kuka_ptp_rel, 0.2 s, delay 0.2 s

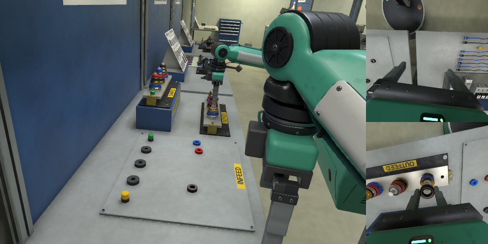R joints 77 81 -68 105 90 -99 14, 497 -516 143, 0 0 -100, -16 99 0, 37. L joints 120 86 -82 133 -60 115 -125, 320 387 293, 0 -1 -100, 0 100 -1, 110. Torso joints 607. Camera 380 703 537, 19 -90 -40, -97 -24 7

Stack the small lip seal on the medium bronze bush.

R: PTP_REL {A1 -0.70, A2 0.14, A3 -0.29, A4 0.19, A5 -0.30, A6 0.94, A7 0.02}
R: GRIP(27.4)
